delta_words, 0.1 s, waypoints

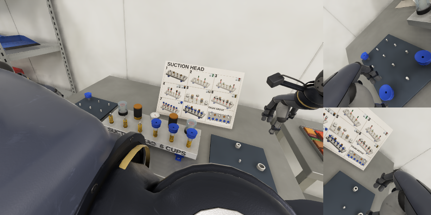R 383 282 371, 0 100 0, 33 0 95, 52, tips 15 13 124, 24 80 126, 6 80 126, -10 40 66, -21 39 60. L -473 414 564, 0 100 0, -49 0 -87, 49, tips 15 -15 124, 23 -79 126, 6 -79 125, -10 -40 66, -21 -39 60. Base. Camera 489, 5 55 83, 100 -8 0

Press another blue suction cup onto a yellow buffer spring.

R right 1 tipaway 0t500500500i500500500m500500500r500500499l500500499 L down 6 away 1 tipaway 0 open 1t500500500i500500500m500499501r500500500l501500499 B500500500
